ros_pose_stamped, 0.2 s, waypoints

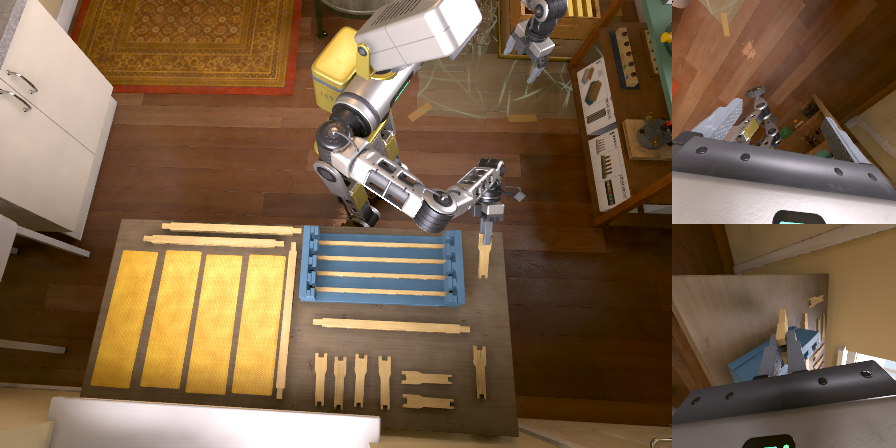R 507 -136 117, 45 -66 -60, 40 -45 80, 10. L 329 360 250, 0 0 -100, 87 -50 0, 110. Base. Camera 378 -642 1293, -22 25 -94, 83 55 -5
right_pose: {position: {x: 0.5070, y: -0.1356, z: 0.1170}, orientation: {x: 0.844, y: 0.297, z: 0.117, w: 0.431}}
right_gripper: {position: 0.0096}
left_pose: {position: {x: 0.3286, y: 0.3599, z: 0.2505}, orientation: {x: -0.865, y: -0.501, z: 0.000, w: 0.000}}
left_gripper: {position: 0.1100}
base: {forward: 0.0000, left: 0.0000, turn_left: 0.000}

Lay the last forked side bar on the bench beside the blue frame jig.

right_pose: {position: {x: 0.5025, y: -0.1381, z: 0.0774}, orientation: {x: 0.848, y: 0.230, z: 0.125, w: 0.461}}
right_gripper: {position: 0.0001}
left_pose: {position: {x: 0.3287, y: 0.3596, z: 0.2504}, orientation: {x: -0.866, y: -0.500, z: 0.000, w: 0.001}}
